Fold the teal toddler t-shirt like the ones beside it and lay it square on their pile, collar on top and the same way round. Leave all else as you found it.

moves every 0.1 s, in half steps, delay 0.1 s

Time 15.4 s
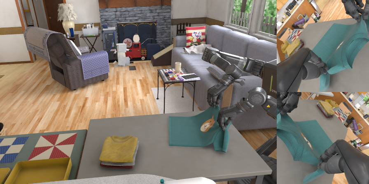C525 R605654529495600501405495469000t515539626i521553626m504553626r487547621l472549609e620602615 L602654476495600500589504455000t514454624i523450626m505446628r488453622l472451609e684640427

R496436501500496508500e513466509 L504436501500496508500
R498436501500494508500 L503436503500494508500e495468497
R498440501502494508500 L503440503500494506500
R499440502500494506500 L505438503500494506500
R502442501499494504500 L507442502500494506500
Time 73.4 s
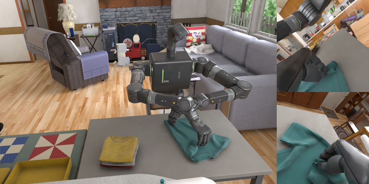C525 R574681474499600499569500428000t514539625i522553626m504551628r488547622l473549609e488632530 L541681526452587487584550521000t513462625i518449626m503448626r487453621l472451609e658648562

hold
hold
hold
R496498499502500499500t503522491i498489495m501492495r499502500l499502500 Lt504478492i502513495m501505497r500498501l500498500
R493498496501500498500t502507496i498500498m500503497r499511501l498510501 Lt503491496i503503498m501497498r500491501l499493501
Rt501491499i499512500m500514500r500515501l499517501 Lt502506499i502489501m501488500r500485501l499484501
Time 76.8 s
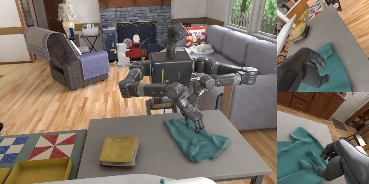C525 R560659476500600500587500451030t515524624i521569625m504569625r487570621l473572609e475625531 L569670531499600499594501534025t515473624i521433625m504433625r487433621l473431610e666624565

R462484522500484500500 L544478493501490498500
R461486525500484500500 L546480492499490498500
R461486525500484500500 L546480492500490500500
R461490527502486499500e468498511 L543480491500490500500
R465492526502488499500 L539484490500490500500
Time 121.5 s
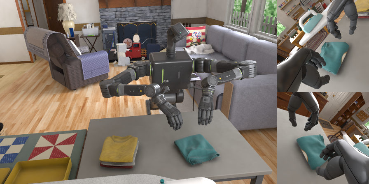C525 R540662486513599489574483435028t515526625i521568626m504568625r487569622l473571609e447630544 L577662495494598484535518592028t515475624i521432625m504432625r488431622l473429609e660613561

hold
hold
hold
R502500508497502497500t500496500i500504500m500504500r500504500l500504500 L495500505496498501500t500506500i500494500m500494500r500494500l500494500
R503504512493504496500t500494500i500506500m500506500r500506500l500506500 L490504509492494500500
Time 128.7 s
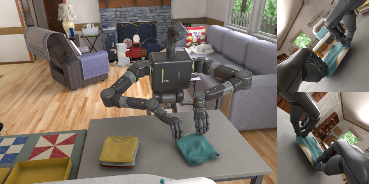C525 R545674479525585454565450443000t517535626i526547625m504552626r487547622l472549609e446646549 L573673487502585447526551582000t516461625i522446627m504447626r488453622l473451610e654626555

R505456488511500503500 L505458486511500503500
R504456484511500503500 L506454484511500503500
R504456482511500503500 L506454484513500503500
R506454484514500505500e519450478 L504454484513500503500
R506454484514500505500e522450480 L504454484513500503500
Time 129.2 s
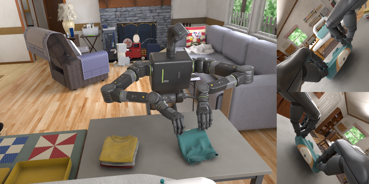C525 R546663475523590463566458438000t517535626i526547625m504552626r487547622l472549609e450634543 L574662483499590457524542587000t516461625i522446627m504447626r488453622l473451610e654617555

R504454484513500503500 L506456484513500503500
R506456484513500503500 L506456484514500505500
R505454480512500505500t502533486m501490495 L506454482514500505500e492468500
R505454480514500505500 L508454481514500505500e490464501
R505454480514500505500 L508454481514500505500
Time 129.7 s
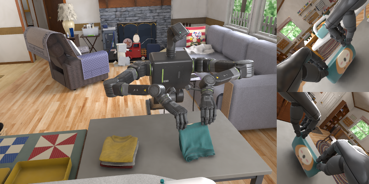C525 R548651470519595475568469433000t516535626i526547624m504552626r487547622l472549609e456625538 L576651478496595469523532592000t516461625i522447627m504447626r488453622l473451610e653608556

R506454482514500505500 L508454481514500505500
R506454484514500505500 L506454484513500503500
R505454486511500503500 L503454489511500503500
R502454493511502501500 L502454491511500503500
R499454498511502501500 L503454497511500501500
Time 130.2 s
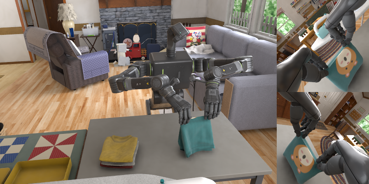C525 R549640466516598487568480430000t515536626i525546624m505551626r487547622l472549609e465617535 L577640474492598481522521595000t516461625i522447627m504448626r488453622l473451610e649602555

R500454500509502502500 L500454500508502500500
R499454504507502502500e520468497 L501454502509504502500e487480499
R498454507507504502500 L501456502507504502500
R498456509507506502500 L501458504506504500500
R499460511507506502500 L501458504506506500500
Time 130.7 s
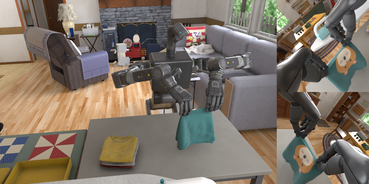C525 R549628467514599495567487427000t515536626i525546624m505551626r487547622l472549609e470609534 L577628474490599489524513596000t516461625i522447627m504448626r488453622l473451610e646597555

R496462509505506503500 L499462504505506503500
R497466511504506501500 L499468504504506501500
R499470511504506501500 L500470506504506501500
R499474511502504501500 L498472507502504501500
R497478511502504501500 L500476506502504501500
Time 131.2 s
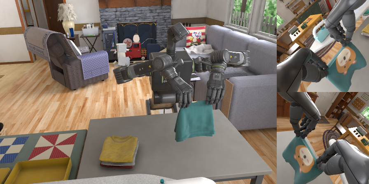C525 R549619469512599499563492422000t515536626i525546624m505551626r487547622l472549609e472604535 L577619475488599494530509595000t516461625i522447627m504448626r488453622l473451610e644595555

R497482511 L500482506
R498486509500502500500 L500488506500502500500
R498488507500502500500 L499490504
hold
L501496502
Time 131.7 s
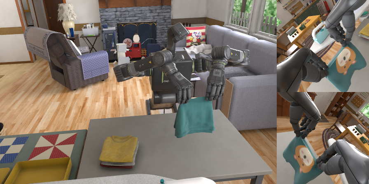C525 R548616471512599500561493421000t515536626i525546624m505551626r487547622l472549609e472602535 L576616476488599495531508595000t516461625i522447627m504448626r488453622l473451610e643594555

hold
hold
hold
hold
hold
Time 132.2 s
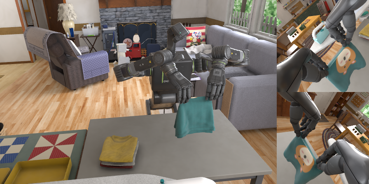C525 R548616471512599500561493421000t515536626i525546624m505551626r487547622l472549609e472602535 L577616476488599495531508595000t516461625i522447627m504448626r488453622l473451610e643594555

hold
hold
hold
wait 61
R498496507 L498496507
R497496513 L497496513
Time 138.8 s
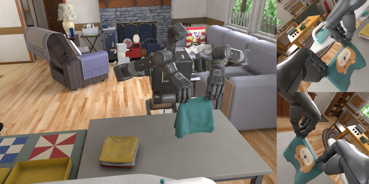C525 R548616471512599500561493421000t515537625i525546624m505551626r487547622l472549609e472602535 L576616476488599495531508595000t516461625i522447627m504448626r488453622l473451610e643594555

R495494520 L497494519500502500500
R493492527500502500500 L494492524e503490505
R490492534 L492492531500502500500
R487492538500502500500e471492514 L489492538
R487492545500502500500 L488492542502502499500
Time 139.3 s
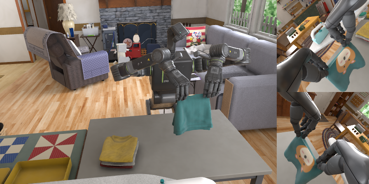C525 R546615478512599499560492420000t515537625i525546624m505551626r487547622l472549609e466601538 L574615483488599495533509594000t516461625i522447627m504448626r488453622l473451610e646592557

R486488549500502500500 L487488547502504499500
R486490551502504499500 L488488549
R486490551 L488490549499504498500
R486488549500502500500 L487490547
R485488552500502500500 L485490547502504499500e510486516
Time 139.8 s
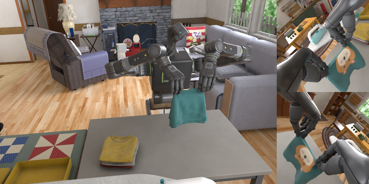C525 R542612491512599499557492418000t515537625i525546624m505551626r487547622l472549609e458600542 L571612495488599496536508593000t516461625i522447627m504448626r488453622l473451610e649590561

R485490552500502500500 L488490549
R486490549502502499500 L487490547500502500500
R487490545502502499500 L489490544500504500500
R488490542500502500500 L490490540
R491492536 L492492533
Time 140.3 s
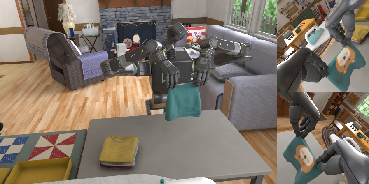C525 R539610504513599499555492417000t515537625i525546624m505551626r487547622l472549609e451599546 L567610507488599497538508592000t516461625i522447627m504448626r488453622l473451610e651587564

R493494529 L494494526500502500500
R495496520e492494508 L497494519
R497496513500502500500e494492508 L497496513
R498496509
hold
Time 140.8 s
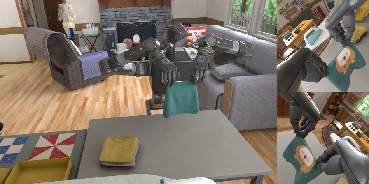C525 R537610508513599499554492416000t515537625i525546624m505551626r487547622l472549609e449598548 L566610511488599497539508592000t516461625i522447627m504448626r488453622l473451610e652586565

hold
L501498504
hold
hold
hold
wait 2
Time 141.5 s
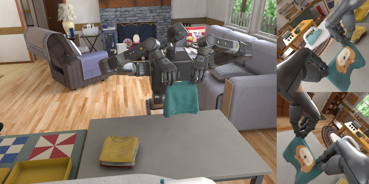C525 R537610508513599499554492416000t515537625i525546624m505551626r487547622l472549609e449598548 L566610511488599497539508592000t516461625i522447627m504448626r488453622l473451610e652586565

B502496498
B505487495
L496498499 B510475490
R489500499502500499500 B515463485
B518454481
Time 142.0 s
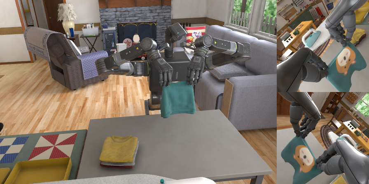C525 R525609504512599499552492415000t515537625i525546624m505551626r487547622l472549609e437598546 L554609506487599497541508591000t516461625i522447627m504448626r488453622l473451610e640586557

B521447479
B522443478
B523442477
B522443477
B521447478
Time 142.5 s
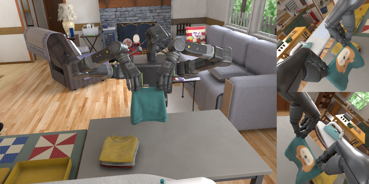C525 R484610492512599498545493411000t514537625i525546624m505551626r487547622l472549609e401598542 L513609492488599498549508587000t516461625i522447627m504448626r488453622l473451610e604586536

B518453481
B515462485
B511473489
B506485494
hold
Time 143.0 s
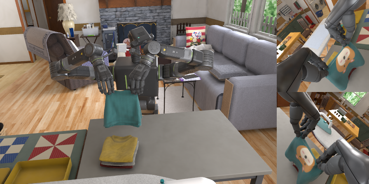C525 R459610487513599497540492409000t514537625i525546624m505551626r487547622l472549609e379598541 L487610485488599499553507584000t516461625i522447627m504448626r488453622l473451610e582586525

hold
hold
hold
R491500498
hold
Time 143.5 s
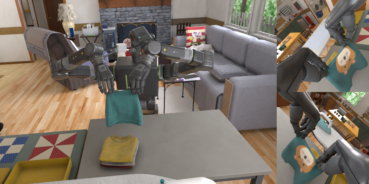C525 R460610487512599497540493409000t514537625i525546624m505551626r487547622l472549609e379598541 L488609485488599499553508584000t516461625i522447627m504448626r488453622l473451610e582586524

hold
hold
hold
R501498502 L501498502
hold
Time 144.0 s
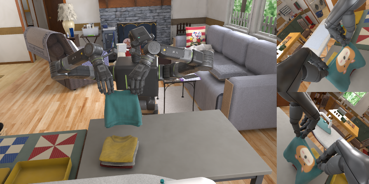C525 R460609487512599497540493409000t514537625i525546624m505551626r487547622l472549609e379598541 L488609485488599499553508584000t516461625i522447627m504448626r488453622l473451610e582586524

hold
hold
hold
hold
hold
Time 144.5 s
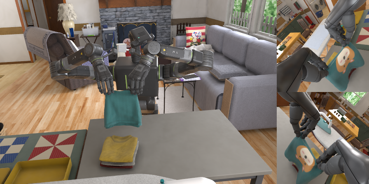C525 R460610487512599497540493409000t514537625i525546624m505551626r487547622l472549609e379598541 L488610485488599499553508584000t516461625i522447627m504448626r488453622l473451610e582586524

hold
hold
hold
hold
hold
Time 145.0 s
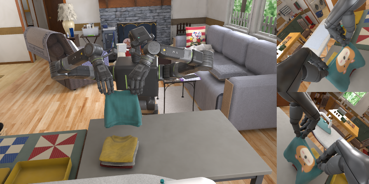C525 R460610487512599497540493409000t514537625i525546624m505551626r487547622l472549609e379598541 L488610485488599499553508584000t516461625i522447627m504448626r488453622l473451610e582586524

hold
hold
hold
hold
hold
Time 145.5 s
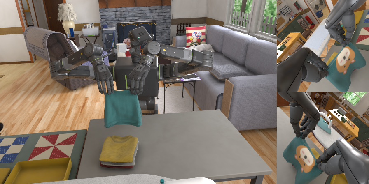C525 R460610487512599497540493409000t514537625i525546624m505551626r487547622l472549609e379598541 L488610485488599499553508584000t516461625i522447627m504448626r488453622l473451610e582586524

hold
hold
hold
hold
hold
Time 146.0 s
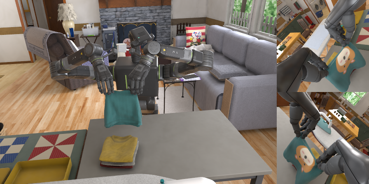C525 R460610487512599497540493409000t514537625i525546624m505551626r487547622l472549609e379598541 L488610485488599499553508584000t516461625i522447627m504448626r488453622l473451610e582586524

hold
hold
hold
hold
hold
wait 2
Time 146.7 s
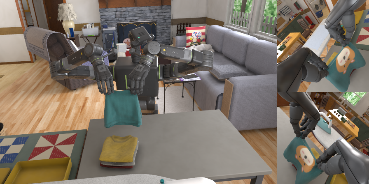C525 R460610487512599497540493409000t514537625i525546624m505551626r487547622l472549609e379598541 L488610485488599499553508584000t516461625i522447627m504448626r488453622l473451610e582586524

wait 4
R500498506 L502500506
R499500513 L501500510
R497502519 L498502517
R496504524502500499500 L498504523502500499500
R495510528 L497510530
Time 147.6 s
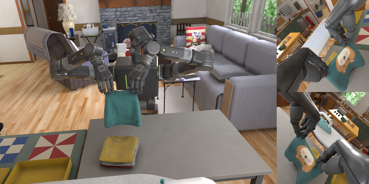C525 R459611491512599498540493409000t514537625i525546624m505551626r487547622l472549609e378599542 L488611488488599499553507584000t516461625i522447627m504448626r488453622l473451610e582586525

R495514530502500501500 L495512530502500499500
R495516528502500501500 L497516528504500499500
R496518526504500499500 L498520523
R498524517504500499500 L500526516504502501500
R501528510 L501530510504502501500
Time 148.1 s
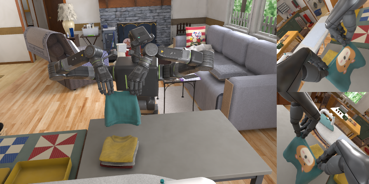C525 R458616497513599500540495408000t514537625i525546624m505551626r487547622l472549609e374601545 L487616495488599502554505584000t516461625i522447627m504448626r488453622l473451610e583587524

R502534506504500501500 L502534506504500499500
R502538506506500500500 L502538506504500499500
R499540504 L502538506504500501500e506510498
R499536504504498499500 L501536504504500501500e505512497
R501528502504498499500 L502528499504500499500
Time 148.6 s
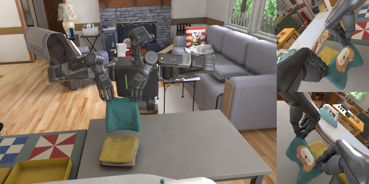C525 R458626498513599504540499408000t514538625i525546624m505551626r487547622l472549609e372606545 L487626496488599506554501584000t516461625i522447627m504448626r488453622l473451610e584591523

R501522496504500501500 L501524496504500499500
R501516487504500501500 L501516487504500499500
R498512478504500499500 L500512477504500499500
R498510469504500499500 L500510469504500499500
R497510464e510500489 L499510463504500501500
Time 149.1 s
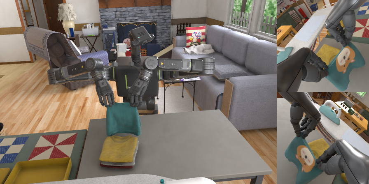C525 R458631493513599509540503408000t514538625i525546624m505551626r487547622l472549609e373609543 L486631491489599510554497584000t516461625i522447627m504448626r488453622l473451610e583595521

R497508457502500499500 L498508459
R497506457504500499500 L497508457502500499500
R498508459504500501500 L497508457504500499500
R496510460502500501500 L498510459504500499500e485508489
R497512464504500499500 L499512463504500501500e485508489
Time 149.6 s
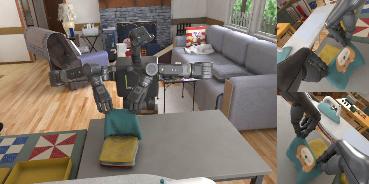C525 R457634481513598512540506409000t514538625i525546624m505551626r487547622l472549609e377610539 L485635479489598514554494584000t516461625i522447627m504448626r488453622l473451610e579598517

R498514468504500499500 L500514469504500501500
R499516471504500501500 L499516471504500499500
R497518472504500501500 L498518469504500499500
R497520472506500498500 L498520469506500500500
R498520469506500498500 L499520471506500500500
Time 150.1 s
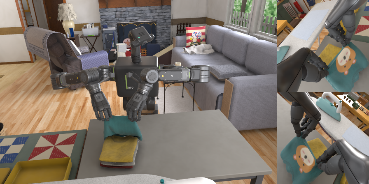C525 R456640473513598517540511409000t514538625i525546624m505551626r487547622l472549609e381613535 L485640470489598519554489584000t516461625i522447627m504448626r488453622l473451610e575602514

R499520471506500500500 L499520471506500498500
R499520473506500500500 L501520471506498498500
R497520472504500499500 L499522473506500500500
R497520472504502499500 L499522473504500501500
R497522472506502500500 L499520473504500499500
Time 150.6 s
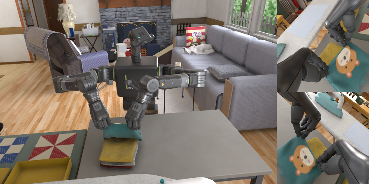C525 R455646464514596523540515410000t514538625i525546624m505551626r487547622l472549609e385616530 L484646462489596525554484583000t516461625i522447627m504448626r488453622l473451610e570607511

R499522473506500500500 L499520473506500498500
R497520474506500500500 L499522473506500500500
R497522474506500500500 L499524473506500500500e473510491
R498522476506500498500 L499520473506500498500e471512491
R498518478504500499500e521504486 L500518477506500498500e471514491
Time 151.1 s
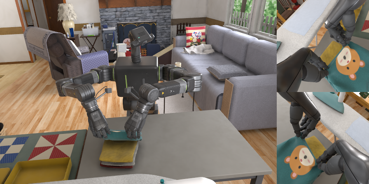C525 R455652457514594529540522411000t514538625i525546624m505551626r487547622l472549609e391618526 L484652454490595531554479582000t516461625i522447627m504448626r488453622l473451610e563610509

R499514482504500499500 L500516484
R500510485504500499500 L500510485502500499500
R500510492 L500508492502500499500
R499504496501500502500 L501506496
R499500498 L501502498
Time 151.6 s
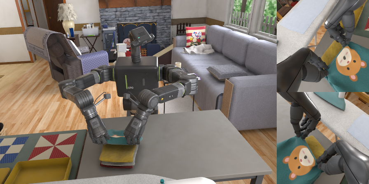C525 R454656453515593532540524412000t514538625i525546624m505551626r487547622l472549609e395619524 L483656451491594534554476581000t516461625i522447627m504448626r488453622l473451610e559613507

R501498502500500500500 L502498499500500500500
hold
hold
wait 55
R499500498 L500500500
R498502494 L499504496502500499500
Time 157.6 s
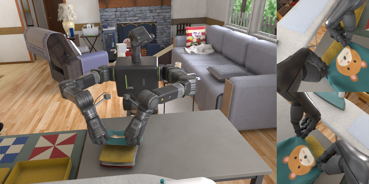C525 R454656453515593532540524412000t514538625i525546624m505551626r487547622l472549609e395619524 L483656450491594534554476581000t516461625i522447627m504448626r488453622l473451610e558613507

R497506490502500499500 L498508492504500501500
R495510487504500499500 L497510488
R495512483504500501500 L496512485504500499500
R495510483 L495512483504500499500
R495510483504498499500 L495510483504500499500
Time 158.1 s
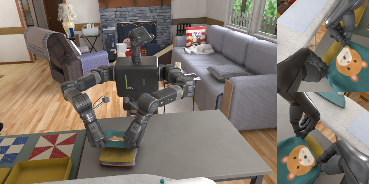C525 R453659449515592535540527412000t514538625i525546624m505551626r487547622l472549609e400621521 L482659447491592537554473580000t516461625i522447627m504448626r488453622l473451610e552615506

R493510481504500499500 L497510482504500499500
R495510481504500501500 L497510480
R495510483504500501500 L497510482504500501500
R497510482 L499510482
R500508484502500499500 L500510484502500499500
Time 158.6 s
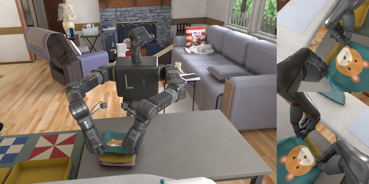C525 R452662443515591539541530414000t514538625i525546624m505551626r487547622l472549609e408621518 L481662441491591541554470579000t516461625i522447627m504448626r488453622l473451610e540618506

R501506487502500499500 L501506489502500499500
R500502494 L503502495502500499500
L502500499
hold
hold
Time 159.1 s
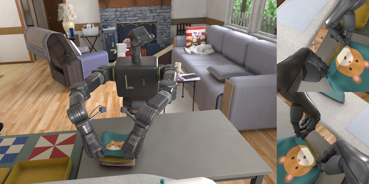C525 R452664441516590540541531414000t514538625i525546624m505551626r487547622l472549609e413622516 L481664438491590543554468578000t516461625i522447627m504448626r488453622l473451610e531619507

hold
hold
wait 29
R501498504502500499500t505529488m500492496 Lt502472488i497518493r500499500
Rt503517493i495499499m500499498r500506501l499506501 Lt501483493i498509496m500501498r499493501l499495500
Rt502500498i497510501m499509499r500513501l499515501 Lt499501498i497495499m500491499r499485501l499487500
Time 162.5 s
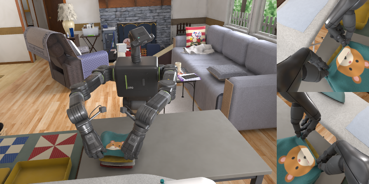C525 R452664441516590541541532414000t513538625i524547624m504553626r487548622l472550609e414621516 L481664438491590543553468578000t517461625i525447626m504448626r487451622l473450610e531619507

Rt503490499i497519501m500511498r500515501l499517501 Lt498511499i496487499m500488499r500482500l499485500
Rt503487500i499517500m500513500r501510499l500510499 Lt499514500i498484500m500487500l500486500
Rt501488501i498513499m500508501r501508499l501506499 Li499490499l501493500
Rt500496501i499504500m500503501r500505499l501504499 Lt500504500i500498499m500497500l501496500
Rl501503500
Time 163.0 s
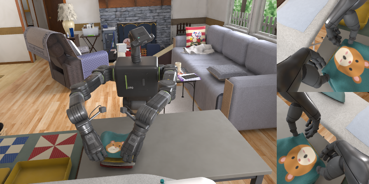C525 R452664441516590541541532414026t515526624i521568625m504567626r488566621l472568609e414621516 L481664438491590543553468578025t515473624i521432625m504433625r487433622l472432610e531619507

Rt500501500 Lm500501500
Ri500499500
hold
Lt500498500i500499500r500503500l500502500
Lt500493499i500502500m500501500r500504500l500504500
Lt501488497i500505499m500503499
Lr500502500l500503500
Lt500496499r500502500
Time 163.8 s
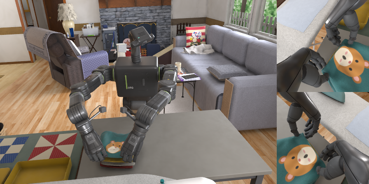C525 R452664441516590541541532414024t515527624i521566625m504567626r487567621l473569609e414621516 L481664438491590543553468578013t516464622i521436624m504436624r487437622l472435610e531619507

Lt499502501i500499500r500502500l500502500
Lt499505502i500498501m500500501
Lr500501500
Lt500503501r500501500l500501500
Lr500502500l500502500
Lt500502500
R501498504496500501500 L503498505498500501500
R501498502494500502500 L503496503494500502500
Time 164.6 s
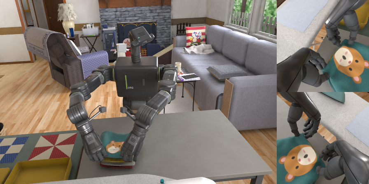C525 R452664441516590540541531414024t515527624i521566625m504567626r487567621l473569609e413622516 L481664438491590542554469578017t515468624i521436625m504436625r487441622l472439610e532619507

R499496498490500503500 L504496499490498501500
R499496496486500502500 L504496499486498502500
R498496494482500501500 L505494497482500501500t500503501i500499500m500498500r500497500l500497500
R498494492478500502500 L504494493478500502500t500504501i500498500m500497500r500492500l501493500
R497492490474500503500e464500513 L503492489474500503500e544494501
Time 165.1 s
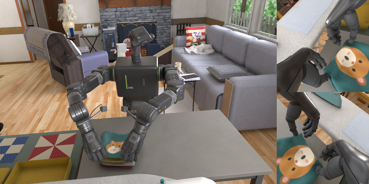C525 R451663438514595527540519410024t515527624i521566625m504567626r487567621l473569609e406623519 L481663436490595529553481582021t515471624i521435625m504435625r487438622l473436610e545618506

R495492487469500502500 L505492486469500502500l500495500e547492504
R495486487468500502500 L505488488468500502500e544492503
R496484491471500501500 L506484490472500503500
R494472500480500501500 L509472496480500503500
R491458506486500502500 L517458502486500502500
